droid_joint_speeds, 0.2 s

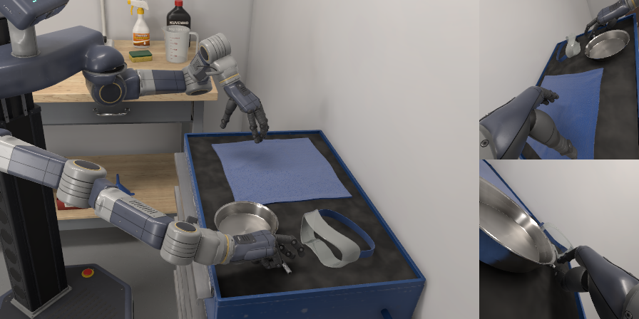R joints -12 84 64 13 2 -51 -86, 804 12 6, 47 34 -82, 42 73 54, 25, tips 24 60 115, 21 91 128, 4 110 125, -9 37 58, -21 38 54. L joints 61 88 -51 97 72 -98 28, 505 310 110, 0 0 -100, -100 0 0, 96, tips 15 12 123, 21 -106 124, 4 -106 125, -13 -107 122, -28 -104 102. Torso joints 491. Camera 1102 -682 740, -43 73 -53, 83 55 8

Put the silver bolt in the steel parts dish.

[0.06, 0.00, 0.01, -0.14, 0.02, 0.09, -0.04, 0.74, 0.000, 0.000, 0.000, 0.000, 0.000, 0.000, 0.000, 0.000, 0.000, 0.000, 0.000, 0.000, 0.000, 0.000, 0.000, -0.01, 0.00, 0.00, 0.00, 0.00, 0.00, 0.01, 0.00, 0.000, 0.000, 0.000, 0.000, 0.000, 0.000, 0.000, 0.000, 0.000, 0.000, 0.000, 0.000, 0.000, 0.000, 0.000, 0.000]
